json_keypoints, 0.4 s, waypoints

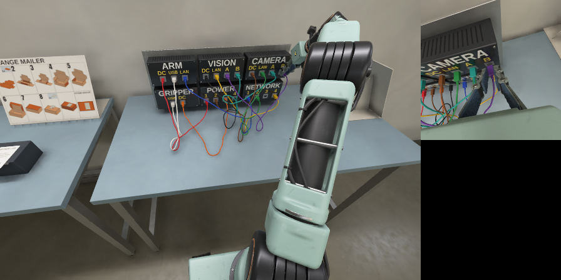R 741 -336 216, 66 1 -75, 1 -100 0, 16. Base. Head -8 45. Camera -1 124 558, 70 -10 -71, -14 -99 0
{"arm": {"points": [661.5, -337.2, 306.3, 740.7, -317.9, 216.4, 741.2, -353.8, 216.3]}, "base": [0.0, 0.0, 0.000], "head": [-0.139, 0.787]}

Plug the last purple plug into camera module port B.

{"arm": {"points": [670.0, -336.9, 305.4, 750.2, -325.7, 216.3, 750.5, -345.7, 216.3]}, "base": [0.1, 0.0, 0.000], "head": [-0.140, 0.789]}
